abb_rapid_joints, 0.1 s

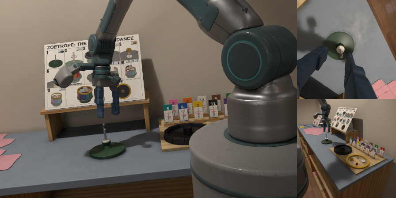R joints -42 45 88 12 47 -3, 472 441 892, -9 12 -99, -59 80 15, 45. Torso joints 179. Base. Camera -696 223 1213, 97 4 -23, 1 -99 -11
MoveAbsJ [-41.5,44.7,88.2,11.8,46.6,-3.0], vmax, fine, tool0;
g_MoveTo 45.0;
Set_torso [179.2];
Set_base [0.0,0.0,0.0];

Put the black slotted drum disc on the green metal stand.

MoveAbsJ [-37.7,40.7,93.5,9.2,45.9,-5.1], vmax, fine, tool0;
Set_base [0.1,0.1,0.0];
